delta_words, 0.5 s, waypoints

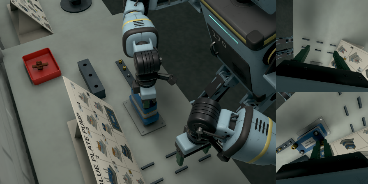R 18 842 605, 0 100 -1, 14 -1 -99, 12. L 152 794 377, 0 100 0, -89 0 -45, 78. Base. Camera 992, -1 79 61, 100 1 0

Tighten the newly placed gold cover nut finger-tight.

R left 1 away 2 cw 65 close 12 L away 1 B500500500
